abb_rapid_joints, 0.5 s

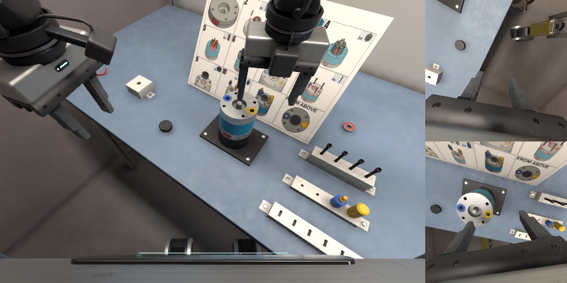R joints 99 36 -90 113 -81 92 86, 384 -105 180, 1 0 -100, -15 -99 0, 88. L joints 107 59 -92 132 -75 93 -38, 313 199 195, 0 0 -100, -93 36 0, 50. Torso joints 381. Base. Head 0 57. Camera 110 0 440, 54 0 -84, 0 -100 0
T_ROB_R: MoveAbsJ [99.1,36.0,-89.9,112.8,-81.4,92.0,85.8], vmax, fine, tool0;
T_ROB_R: g_MoveTo 88.2;
T_ROB_L: MoveAbsJ [106.8,59.5,-92.4,132.3,-75.4,93.1,-38.2], vmax, fine, tool0;
T_ROB_L: g_MoveTo 50.1;
Set_torso [380.9];
Set_base [0.0,0.0,0.0];
Set_head [0.0,57.3];

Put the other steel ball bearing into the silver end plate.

T_ROB_R: MoveAbsJ [99.4,51.9,-90.3,124.2,-81.4,92.3,101.6], vmax, fine, tool0;
T_ROB_R: g_MoveTo 79.1;
Set_base [0.1,0.0,0.0];
Set_head [0.0,57.2];
